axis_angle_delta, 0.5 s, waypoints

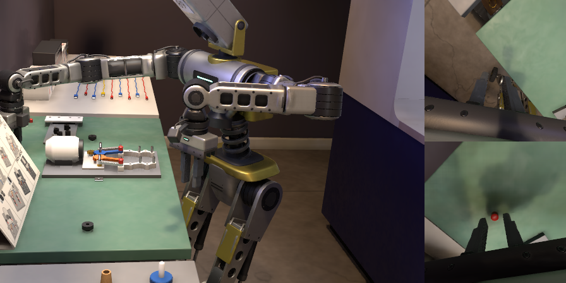R 585 -313 937, 0 0 -100, -82 -58 0, 29. L 400 320 1032, 0 0 -100, 14 -99 0, 26. Base. Camera 1149 1247 1547, -62 -71 -33, -77 64 7

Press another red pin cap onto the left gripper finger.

right position: 0.0 0.1 -1.3; rotation: -0.43 -0.90 -0.05 0.2
left position: 0.0 0.0 0.0
base: 0.0 0.0 0.0
